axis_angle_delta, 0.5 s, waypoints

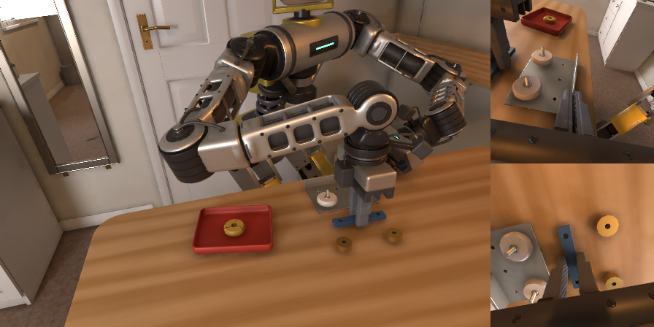R 394 -279 798, 0 1 -100, 83 -55 -1, 15. L 316 -165 802, -50 -74 -45, -83 56 0, 3. Base. Camera 612 -709 1189, -67 55 -51, 67 73 -9

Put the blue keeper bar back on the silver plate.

right position: -0.4 0.4 2.5; rotation: -0.99 -0.13 0.02 0.7; gripper: 0.0
left position: 0.0 0.0 0.0; rotation: -0.12 -0.99 0.11 0.1; gripper: 0.0
base: 0.0 0.0 0.0
